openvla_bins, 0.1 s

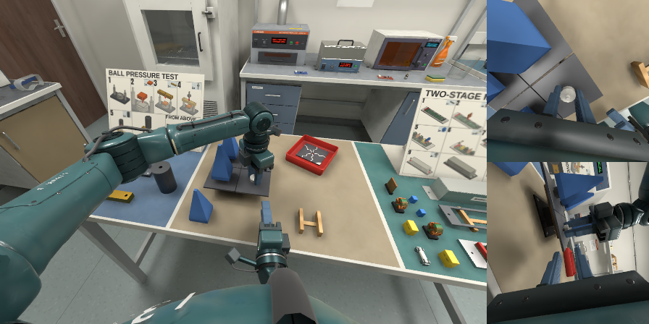R 59 128 521, 0 -64 77, 1 -77 -64, 26. L 34 48 605, 1 74 68, 49 59 -64, 27. Base. Camera 515, 0 -74 -67

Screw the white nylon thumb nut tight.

128 128 128 128 128 128 60 128 128 128 128 128 128 96 128 128 128
